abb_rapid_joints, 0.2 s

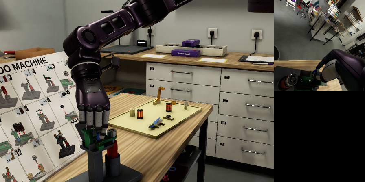R joints 62 11 -86 63 99 -58 -67, 474 82 144, 1 -2 -100, -31 95 -2, 2, tips 13 28 105, 13 48 106, 6 37 57, -8 35 51, -18 34 46. Torso joints 889. Base. Camera 435 683 402, -6 -96 -27, -100 7 0
MoveAbsJ [61.9,10.5,-85.9,62.7,99.1,-57.9,-67.5], vmax, fine, tool0;
g_MoveTo 2.4;
Set_thumb [13.1,27.8,104.7];
Set_index [13.2,48.3,105.9];
Set_middle [5.5,37.2,56.5];
Set_ring [-8.3,34.7,50.9];
Set_little [-18.2,33.8,46.0];
Set_torso [889.3];
Set_base [0.0,0.0,0.0];

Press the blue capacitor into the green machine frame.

MoveAbsJ [61.3,10.0,-85.8,61.2,99.2,-57.9,-68.6], vmax, fine, tool0;
g_MoveTo 0.0;
Set_thumb [13.9,33.0,103.5];
Set_index [14.7,43.1,103.6];
Set_middle [5.5,37.2,56.6];
Set_ring [-8.4,34.3,50.2];
Set_little [-18.1,33.8,46.1];
Set_base [-0.1,0.0,0.0];
